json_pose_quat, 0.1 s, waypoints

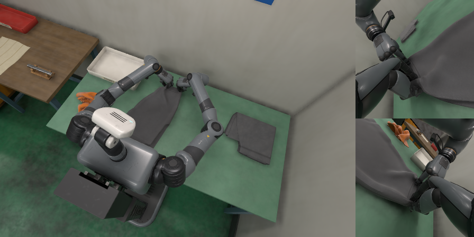R 669 -30 59, 12 6 -99, -4 100 6, 0, tips 16 36 125, 24 52 125, 6 52 127, -13 48 121. L 663 74 49, 11 -4 -99, -3 100 -4, 5, tips 16 -33 124, 24 -55 125, 6 -55 125, -13 -48 121. Base. Camera -66 -240 1162, 43 12 -90, 40 -91 8
{"right": {"position": [0.669, -0.030, 0.059], "rotation": [0.059, -0.018, 0.998, 0.029], "gripper": 0.000, "thumb": [0.016, 0.036, 0.125], "index": [0.024, 0.052, 0.125], "middle": [0.006, 0.052, 0.127], "ring": [-0.013, 0.048, 0.121]}, "left": {"position": [0.663, 0.074, 0.049], "rotation": [0.057, -0.018, 0.998, -0.020], "gripper": 0.005, "thumb": [0.016, -0.033, 0.124], "index": [0.024, -0.055, 0.125], "middle": [0.006, -0.055, 0.125], "ring": [-0.013, -0.048, 0.121]}, "base": [0.000, 0.000, 0.000]}

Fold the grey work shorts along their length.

{"right": {"position": [0.655, -0.031, 0.073], "rotation": [0.045, -0.016, 0.998, 0.031], "thumb": [0.021, 0.071, 0.109], "index": [0.023, 0.034, 0.117], "middle": [0.006, 0.039, 0.120], "ring": [-0.012, 0.048, 0.121]}, "left": {"position": [0.649, 0.073, 0.068], "rotation": [0.074, -0.017, 0.997, -0.017], "gripper": 0.000, "thumb": [0.020, -0.063, 0.111], "index": [0.023, -0.038, 0.118], "middle": [0.006, -0.044, 0.120], "ring": [-0.012, -0.049, 0.121]}, "base": [0.000, 0.000, 0.001]}
